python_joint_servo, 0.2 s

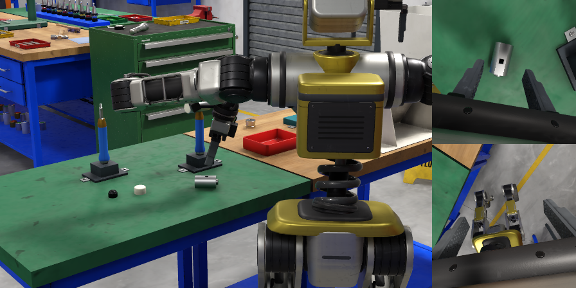R joints 119 36 -71 106 -54 115 -97, 316 -129 413, 0 0 -100, 0 -100 0, 110. L joints 55 70 -70 136 -115 105 154, 295 307 86, -1 30 -95, 100 2 0, 58. Torso joints 404. Base. Camera -1504 145 689, 95 8 -30, 8 -100 -1
right.servo_j([2.082, 0.620, -1.233, 1.842, -0.940, 2.014, -1.697])
right.gripper.move(0.110)
left.servo_j([0.960, 1.220, -1.215, 2.369, -1.999, 1.835, 2.688])
left.gripper.move(0.058)
torso.move(0.404)
base.move(0.000, 0.000, 0.000)

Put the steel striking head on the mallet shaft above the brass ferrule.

left.servo_j([0.960, 1.223, -1.216, 2.371, -2.002, 1.831, 2.685])
